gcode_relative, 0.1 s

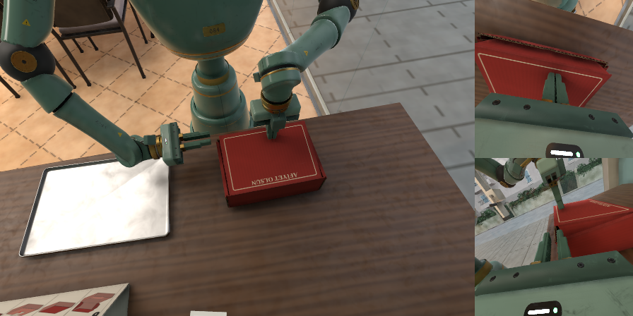R 336 -101 911, 14 99 -1, 98 -14 -16, 13. L 394 72 928, 0 0 -100, 14 99 0, 1. Base. Camera 750 -112 1482, -49 11 -86, 31 95 -5

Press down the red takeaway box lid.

T2 G91 G1 X-0.6 Y0.0 Z-3.4 A0.0 B0.0 C0.0 S5.5
